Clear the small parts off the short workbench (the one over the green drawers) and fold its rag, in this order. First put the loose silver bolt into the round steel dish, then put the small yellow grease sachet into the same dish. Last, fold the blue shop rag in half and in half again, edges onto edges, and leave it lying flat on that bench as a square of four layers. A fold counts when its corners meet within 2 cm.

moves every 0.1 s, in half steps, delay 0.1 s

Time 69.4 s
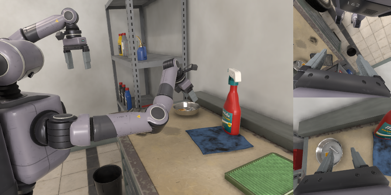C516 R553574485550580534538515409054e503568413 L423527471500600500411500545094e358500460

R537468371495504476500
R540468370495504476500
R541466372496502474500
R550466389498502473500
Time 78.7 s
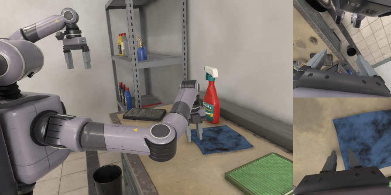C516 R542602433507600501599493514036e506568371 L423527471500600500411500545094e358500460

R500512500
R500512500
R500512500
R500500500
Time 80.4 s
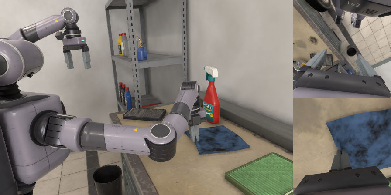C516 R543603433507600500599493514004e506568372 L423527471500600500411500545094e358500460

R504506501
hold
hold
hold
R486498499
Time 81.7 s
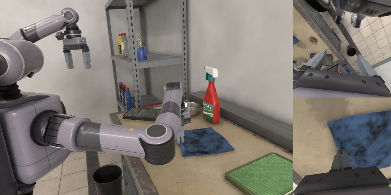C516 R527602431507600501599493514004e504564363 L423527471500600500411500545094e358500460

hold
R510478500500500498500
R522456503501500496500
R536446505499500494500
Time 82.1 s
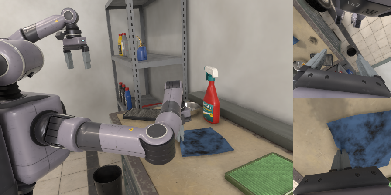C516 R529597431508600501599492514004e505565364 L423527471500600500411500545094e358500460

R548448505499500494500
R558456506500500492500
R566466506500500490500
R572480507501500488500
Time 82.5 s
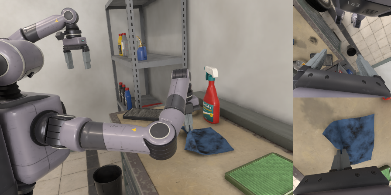C516 R540588432514599501598486514004e507566373 L423527471500600500411500545094e358500460

R574496508501500488500
R572516507501500488500
R566530506501500488500
R559538504502500490500
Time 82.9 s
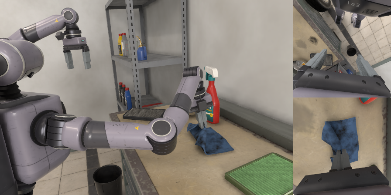C516 R553589433520598502597480514004e507567377 L423527471500600500411500545094e358500460

R547540503502500492500
R536540503
R530534503
R518522502
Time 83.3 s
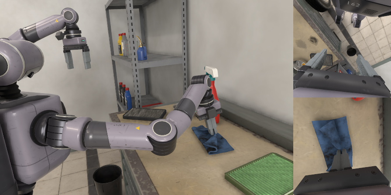C516 R563598434523597503596476513004e507569380 L423527471500600500411500545094e358500460

hold
hold
hold
hold
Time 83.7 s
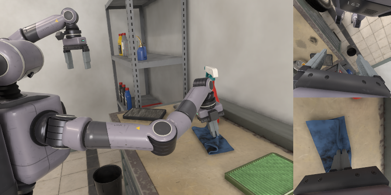C516 R564599434524597503596476513004e507569380 L423527471500600500411500545094e358500460

hold
hold
hold
hold
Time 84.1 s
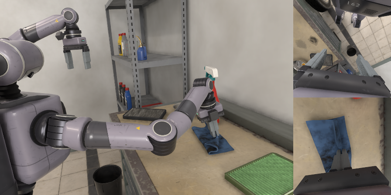C516 R564599434524597503596476513004e507569380 L423527471500600500411500545094e358500460

R508502508
R515506514
R511506513
R505502505500498498500
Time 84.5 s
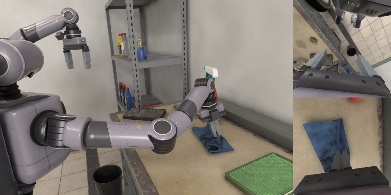C516 R566600436523597503596476513004e508570383 L423527471500600500411500545094e358500460

hold
hold
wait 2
R500498500500500500522
hold
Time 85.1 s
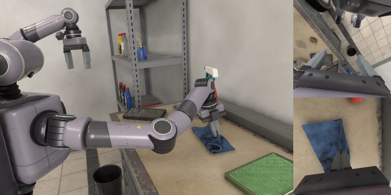C516 R566600436524597504596476514004e508570383 L423527471500600500411500545094e358500460

R502496500
R504496501
R510494502
R516492502
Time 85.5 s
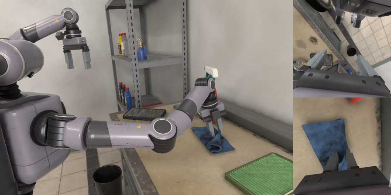C516 R567599436524597504596476514026e508569384 L423527471500600500411500545094e358500460

R524484504
R528478503
R517484504
R508494502
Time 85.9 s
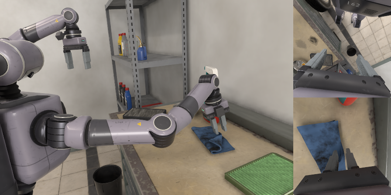C516 R571596437524597504596476514026e508568389 L423527471500600500411500545094e358500460

hold
hold
hold
hold
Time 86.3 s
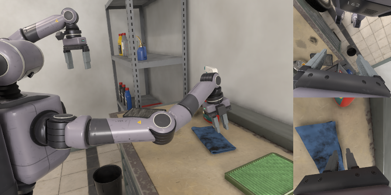C516 R572595437524597504596475514026e508567391 L423527471500600500411500545094e358500460

R489482503498494501518
R477466509495486503500
R474470514492466506500
R477486517487450509500
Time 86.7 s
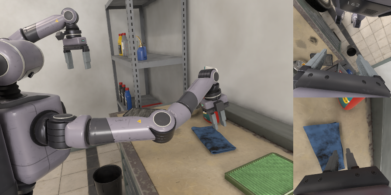C516 R569591438523597503595477521026e508566391 L423527471500600500411500545094e358500460

R478496522485440511500
R476498523485438513500
R475500525485438513500
R476502523485440511500
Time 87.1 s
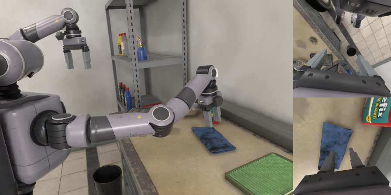C516 R564590443513599500575490566044e507563398 L423527471500600500411500545094e358500460

R476502523485440511500
R476500523485438511500
R478500523485438511500
R480502522485438511500
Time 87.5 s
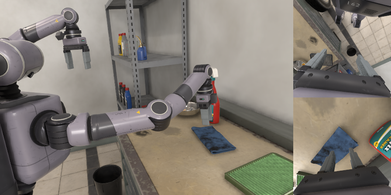C516 R559590448508600495544501590044e506561403 L423527471500600500411500545094e358500460

R484508525485440511500
R489518530487440509500
R496532534493446504500
R503538532498456501500
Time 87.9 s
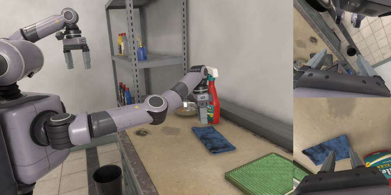C516 R556594454506599488498512599044e504559412 L423527471500600500411500545094e358500460

R504528519500474500500
R502510509
hold
hold
R500500500
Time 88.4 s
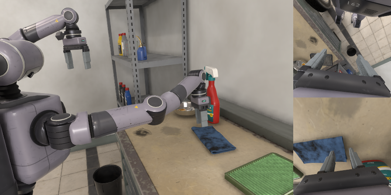C516 R557597457507599489486512598044e503560414 L423527471500600500411500545094e358500460

R500504500
R500510500500502500500
R502512499
R502512499
R502512500500502500500
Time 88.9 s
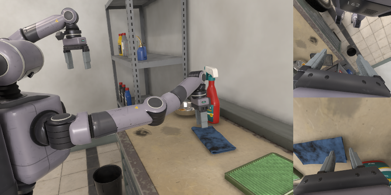C516 R557599457507599489487512598044e503561414 L423527471500600500411500545094e358500460

R500512500
R500512500
R500512498
R500512500
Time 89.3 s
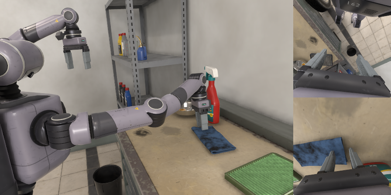C516 R557601457507599489488512599044e503562413 L423527471500600500411500545094e358500460

R500512500
R500512500
R500500500
hold
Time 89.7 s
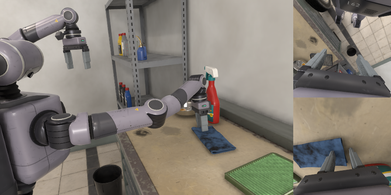C516 R557602457508599490488511599044e503563413 L423527471500600500411500545094e358500460

hold
hold
hold
hold
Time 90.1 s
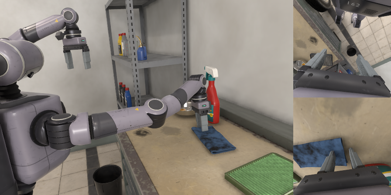C516 R557602457507599489488512599044e503563413 L423527471500600500411500545094e358500460

R500502498500500500489
R501502494500500500478
R502502490
R503502488500500500467
R503502488
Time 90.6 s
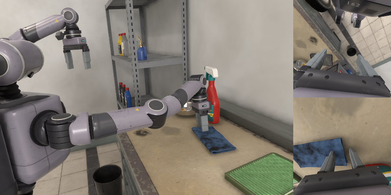C516 R557602456507599489488512599025e504563411 L423527471500600500411500545094e358500460

R500504490500500500494
R500504490500500502494
R503504488
R503504488
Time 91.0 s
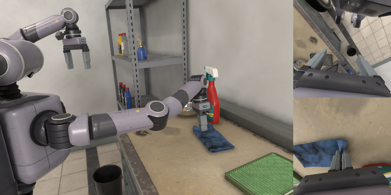C516 R557602454507599489488512599008e505564410 L423527471500600500411500545094e358500460

R502506490
R501506494
hold
hold
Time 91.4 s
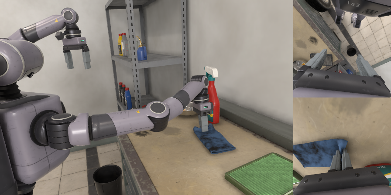C516 R558602452507599489488512599008e505564408 L423527471500600500411500545094e358500460

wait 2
R504480493505500495500
R506456485513500489500
R507440473518498486500
R505440464520498486500
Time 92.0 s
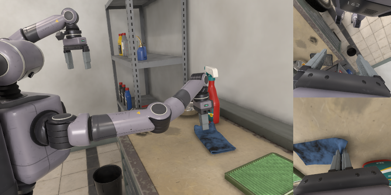C516 R558598451511599493488508599008e506564403 L423527472500600500411500545094e358500460

R507448452523496489500
R508458442525496492500
R509472436528494494500
R510488434531494499500
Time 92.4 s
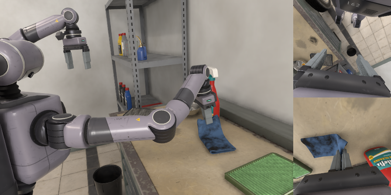C516 R560587441519598509486494599008e508563385 L423527471500600500411500545094e358500460

R511504431530494505500
R510518432526494510500
R508532442521496515500
R508542450516498518500
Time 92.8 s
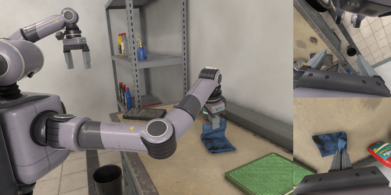C516 R562587427516594529482474595007e505562365 L423527471500600500411500545094e358500460

R505546462507498520500
R503542472499500520500
R499526487497500514500
R499510496
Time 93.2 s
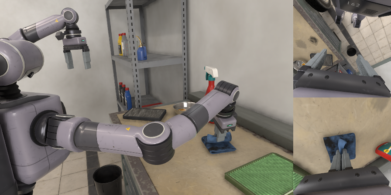C516 R563596419503593536485465593007e503562360 L423527471500600500411500545094e358500460

hold
hold
R499502496
R500504492500500500519
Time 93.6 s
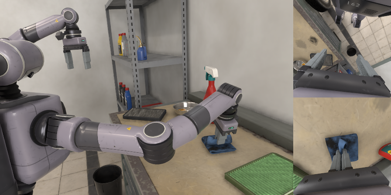C516 R563597418501594535486466593007e503562361 L423527471500600500411500545094e358500460

R500504492
R501500496
R500498498
R501496496
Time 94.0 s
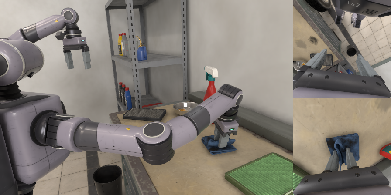C516 R563597417501594535486466593026e503562360 L423527471500600500411500545094e358500460

R500494490
R502490482
R504482476
R502478474498500501514
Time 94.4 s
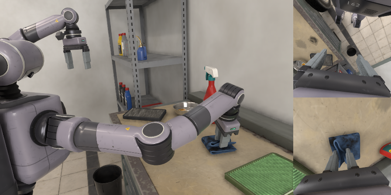C516 R563596414501594535486466593026e503561359 L423527471500600500411500545094e358500460

R493478494485500501500
R485482521471500501500
R478490542456502502500
R475500545451502500500
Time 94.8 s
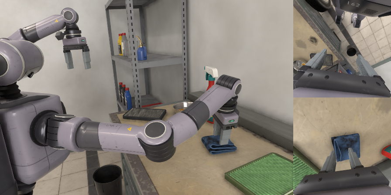C516 R561592416500599517487483598040e506563368 L423527471500600500411500545094e358500460

R482514531465502500500
R491528510484500500500
R499536496494500501500
R499534496
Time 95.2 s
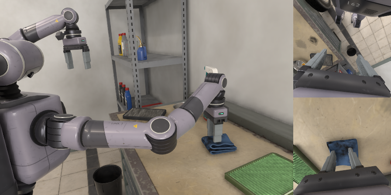C516 R558595419500600501487499599040e507565375 L423527471500600500411500545094e358500460

R500522498
hold
hold
hold
R500472500
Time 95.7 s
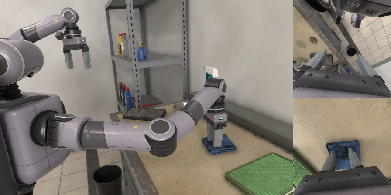C516 R558599419500600500488500599040e507565373 L423527471500600500411500545094e358500460

R499442504500500498514
R499418522504494491500
R497414545507488481500
R497426580512480468500
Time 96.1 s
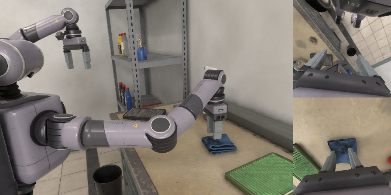C516 R558589421503600501486499599040e507564376 L423527471500600500411500545094e358500460

R497442604517474457500
R498454617518470451500
R495454622519470449500
R495452624519470449500
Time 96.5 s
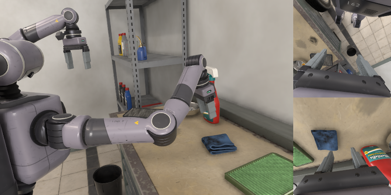C516 R557574443533593517466496594054e508563383 L423527471500600500411500545094e358500460

R496452620520470449500
R511454610520474451500
R526460597519480455500
R538468571516488467500
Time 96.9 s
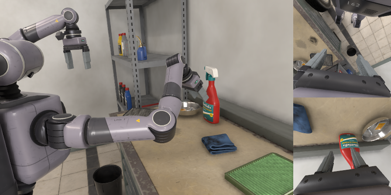C516 R557565465556575535449498586054e508563388 L423527471500600500411500545094e358500460

R541478545514494477500
R528488519509500488500
hold
hold
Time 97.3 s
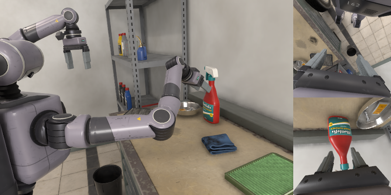C516 R564560476566560545444500583054e508564393 L423527471500600500411500545094e358500460

R502500499
hold
hold
R513498507510500486500
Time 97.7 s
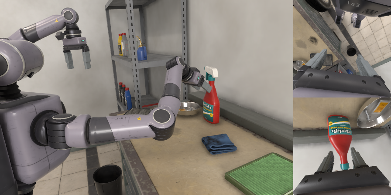C516 R564560476566560544445500583054e508564393 L423527471500600500411500545094e358500460

R527494515517500473500
R535494519520498468500
R533492518520498468500
R533492518516500475500
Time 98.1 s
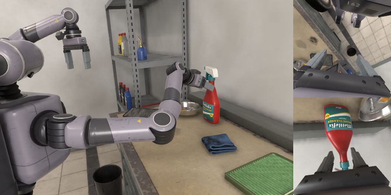C516 R570559479575542550444500583054e508567389 L423527471500600500411500545094e358500460

R534494523512500484500
R535498525
R532500522
R519500513
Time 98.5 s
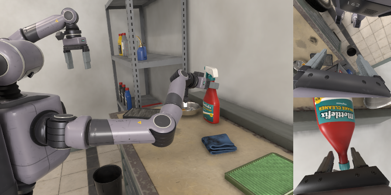C516 R576558483579531553445499583054e508569392 L423527471500600500411500545094e358500460

R507500504
R502500500500500498500
R500500500500500498460
R500500500500500500460
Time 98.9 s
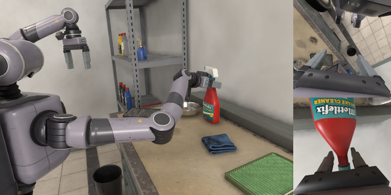C516 R579558484579530553444500583054e507569394 L423527471500600500411500545094e358500460

R500500498500500500460
R500500500500500500460
R500500498500500500490
R501500496498500500490
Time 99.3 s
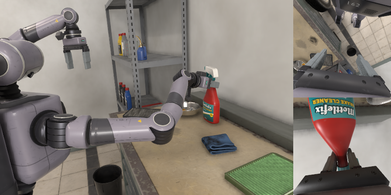C516 R579558485579530553444499583034e507569394 L423527471500600500411500545094e358500460

R501500496498500500490
hold
hold
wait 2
R504484493498502500500
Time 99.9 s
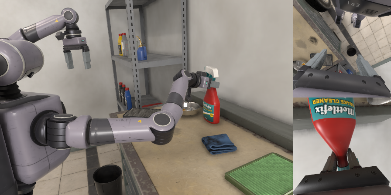C516 R579558484579530553444499583034e507569394 L423527471500600500411500545094e358500460

R509468482498504500500
R515466456500508500500
R519476437502510499490
R525490424502512499490
